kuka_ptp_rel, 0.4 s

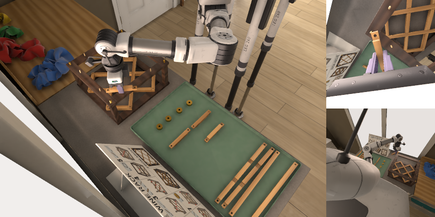R joints -47 106 82 91 74 97 -7, 770 -8 222, 0 0 -100, -64 -77 0, 15. Torso joints 686. Base. Camera 1024 527 934, -35 -41 -84, -72 70 -4

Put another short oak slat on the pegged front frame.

PTP_REL {A1 7.20, A2 -1.60, A3 2.86, A4 -2.68, A5 1.93, A6 -1.74, A7 0.98}
GRIP(0.4)
